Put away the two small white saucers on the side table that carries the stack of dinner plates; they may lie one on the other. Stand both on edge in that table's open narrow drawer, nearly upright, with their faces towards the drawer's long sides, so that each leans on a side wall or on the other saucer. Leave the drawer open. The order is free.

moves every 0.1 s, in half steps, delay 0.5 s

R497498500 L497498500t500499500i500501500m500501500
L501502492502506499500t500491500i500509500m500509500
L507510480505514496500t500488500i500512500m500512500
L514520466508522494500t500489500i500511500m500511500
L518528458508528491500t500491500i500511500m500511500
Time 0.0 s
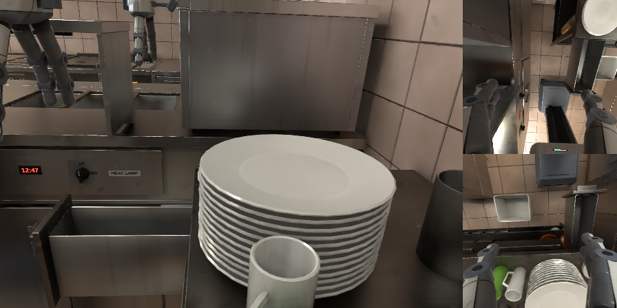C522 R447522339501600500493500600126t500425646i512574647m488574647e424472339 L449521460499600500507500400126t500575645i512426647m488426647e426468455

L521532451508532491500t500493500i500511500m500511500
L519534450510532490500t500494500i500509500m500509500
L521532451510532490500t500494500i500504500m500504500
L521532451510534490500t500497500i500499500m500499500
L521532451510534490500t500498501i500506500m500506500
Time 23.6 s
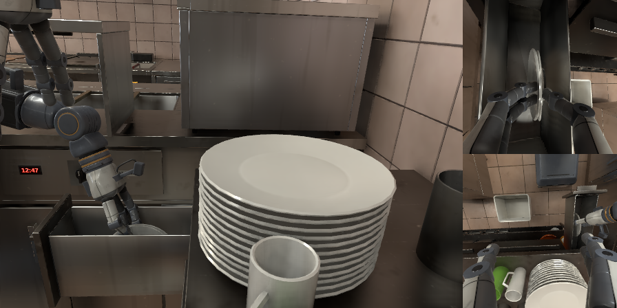C522 R447522339501600500493500600126t500425646i512574647m488574647e424472339 L452602392540589478502475403002t500511644i512491645m488492646e404542410

Lt500503500i500496500m500496500
hold
hold
Lm500497500
L498496501i500499500
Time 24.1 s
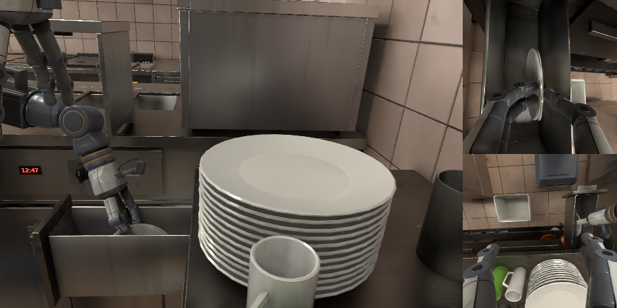C522 R447522339501600500493500600126t500425646i512574647m488574647e424472339 L453602392540587472502469405007t500514645i512489646m488489646e404543413

L499492498
L498486497
L499482496t500501500i500499500m500499500
L499480496
L499480496
L499480496
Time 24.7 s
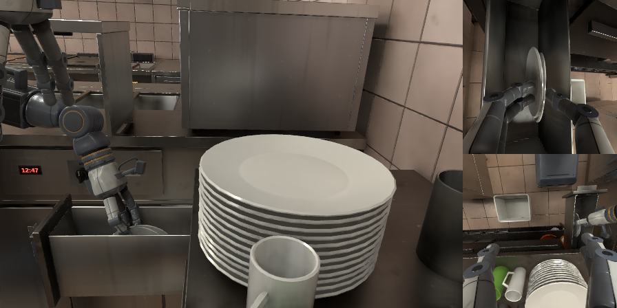C522 R447522339501600500493500600126t500425646i512574647m488574647e424472339 L453602392540588472502469405014t500516645i512485646m488485646e404542413

L498476497
L499470498
L498458501499500498500t500501500i500499500
L496448508m500499500
L489432521
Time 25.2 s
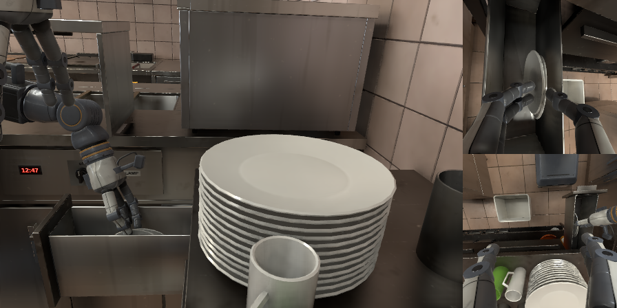C522 R447522339501600500493500600126t500425646i512574647m488574647e424472339 L453597391540588472502469405016t500517645i512484646m488484646e403538412

L482420532t500501500
L477414536
L478418537i500499500
L482432532
L486450524
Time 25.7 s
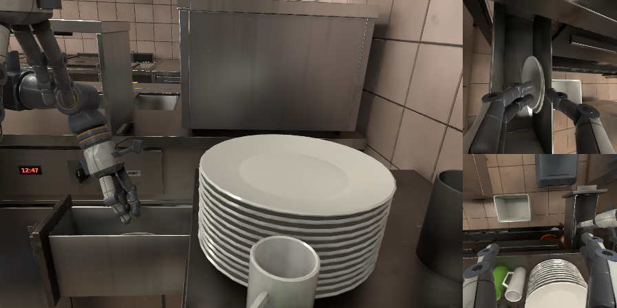C522 R447522339501600500493500600126t500425646i512574647m488574647e424472339 L452587392540587472502469405017t500518645i512484646m488483646e402529413

L491472512
hold
hold
hold
hold
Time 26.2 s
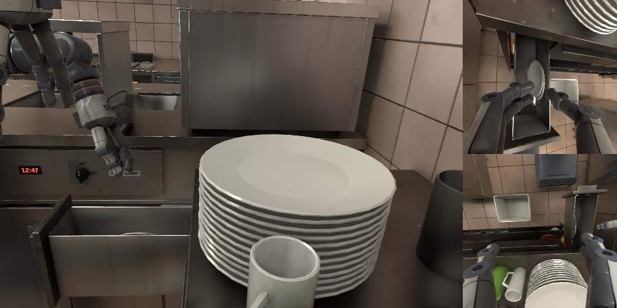C522 R447522339501600500493500600126t500425646i512574647m488574647e424472339 L447566401540587472502468405018t500518645i512483646m488483646e397514420

hold
hold
hold
hold
hold
